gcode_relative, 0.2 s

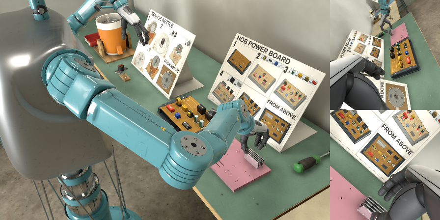R 530 -337 72, -1 0 -100, 100 0 -1, 33, tips 15 23 124, 24 71 126, 6 71 126. L 413 284 263, 0 0 -100, -42 91 0, 96, tips 15 12 123, 21 -106 124, 4 -106 125. Base. Camera -37 -891 808, 35 72 -60, 87 -48 -8

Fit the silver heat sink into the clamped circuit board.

T1 G91 G1 X-0.5 Y-9.5 Z-4.1
